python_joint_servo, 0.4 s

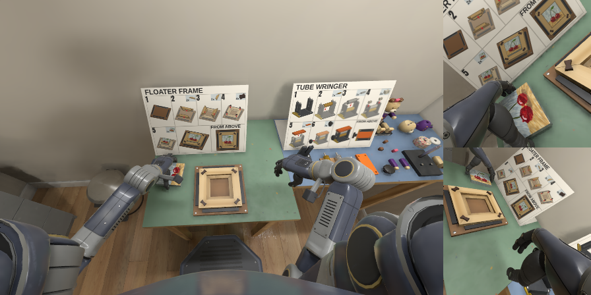R joints 23 -7 9 120 34 -96 -57, 345 -245 117, 0 0 -100, 82 58 0, 38, tips 15 20 124, 24 73 125, 7 73 125, -10 40 66, -21 39 59. L joints 93 32 -120 101 11 -50 27, 429 199 17, 1 0 -100, -99 13 -1, 96, tips 15 14 121, 21 -111 121, 4 -112 122, -12 -113 118, -28 -107 100. Torso joints 662. Base. Camera 102 -3 710, 55 -3 -84, -5 -100 0
right.servo_j([0.396, -0.117, 0.149, 2.098, 0.601, -1.668, -0.998])
right.gripper.move(0.038)
right.move_thumb(0.015, 0.020, 0.124)
right.move_index(0.024, 0.073, 0.125)
right.move_middle(0.007, 0.073, 0.125)
right.move_ring(-0.010, 0.040, 0.066)
right.move_little(-0.021, 0.039, 0.059)
left.servo_j([1.628, 0.557, -2.088, 1.764, 0.197, -0.870, 0.466])
left.gripper.move(0.096)
left.move_thumb(0.015, 0.014, 0.121)
left.move_index(0.021, -0.111, 0.121)
left.move_middle(0.004, -0.112, 0.122)
left.move_ring(-0.012, -0.113, 0.118)
left.move_little(-0.028, -0.107, 0.100)
torso.move(0.662)
base.move(0.000, 0.000, 0.000)

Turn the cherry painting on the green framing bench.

right.move_middle(0.007, 0.074, 0.125)
left.servo_j([1.628, 0.558, -2.087, 1.761, 0.198, -0.867, 0.465])
left.gripper.move(0.085)
left.move_thumb(0.015, 0.008, 0.123)
left.move_index(0.021, -0.101, 0.125)
left.move_middle(0.004, -0.100, 0.125)
left.move_ring(-0.012, -0.099, 0.121)
left.move_little(-0.028, -0.100, 0.105)
